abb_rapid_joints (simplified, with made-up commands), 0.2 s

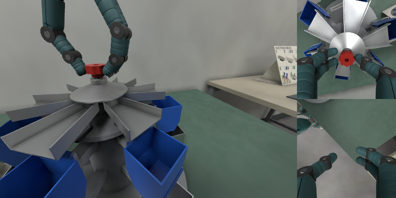R joints 84 116 -51 121 119 -99 69, 297 -406 388, 0 0 -100, 79 -61 0, 38, tips 0 -28 146, 12 27 147, -12 27 147. L joints 115 42 -82 107 -73 81 154, 385 -2 290, 1 -4 -100, 40 92 -3, 33, tips 0 25 146, 12 -25 146, -12 -25 147. Torso joints 472. Base. Head -18 26. Camera 195 -28 314, 86 -28 -44, -31 -95 0
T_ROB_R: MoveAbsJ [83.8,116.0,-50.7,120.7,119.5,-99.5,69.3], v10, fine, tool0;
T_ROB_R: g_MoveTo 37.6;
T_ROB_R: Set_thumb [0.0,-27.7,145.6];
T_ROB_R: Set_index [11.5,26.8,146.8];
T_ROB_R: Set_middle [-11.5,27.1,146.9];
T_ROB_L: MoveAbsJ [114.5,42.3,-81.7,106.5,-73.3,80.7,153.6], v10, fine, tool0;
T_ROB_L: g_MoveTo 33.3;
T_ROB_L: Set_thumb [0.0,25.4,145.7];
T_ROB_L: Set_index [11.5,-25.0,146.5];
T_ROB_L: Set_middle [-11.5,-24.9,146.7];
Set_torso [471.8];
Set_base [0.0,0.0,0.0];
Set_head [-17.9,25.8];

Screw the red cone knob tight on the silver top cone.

T_ROB_R: g_MoveTo 37.9;
T_ROB_R: Set_thumb [0.0,-27.2,145.5];
T_ROB_R: Set_index [11.5,26.4,146.7];
T_ROB_R: Set_middle [-11.5,27.1,147.0];
T_ROB_L: MoveAbsJ [114.5,42.3,-81.7,106.5,-73.3,80.7,153.5], v10, fine, tool0;
T_ROB_L: g_MoveTo 25.0;
T_ROB_L: Set_thumb [0.0,20.5,145.7];
T_ROB_L: Set_index [11.5,-20.1,146.5];
T_ROB_L: Set_middle [-11.5,-20.0,146.7];
Set_base [0.0,0.2,0.0];
